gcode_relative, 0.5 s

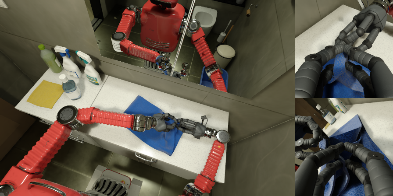R 620 -327 82, 9 97 -22, 72 -22 -66, 0, tips 18 -3 147, 18 6 147, -18 7 148, -18 -7 149. L 596 -286 121, 46 -69 -56, -83 -56 1, 0, tips 19 5 147, 18 -6 149, -18 -8 148, -18 9 149. Camera 257 -206 922, 48 11 -87, 32 -95 5

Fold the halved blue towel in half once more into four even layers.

T1 G91 G1 X1.7 Y-13.1 Z-8.3 A-0.9 B1.2 C-1.8 S0.0
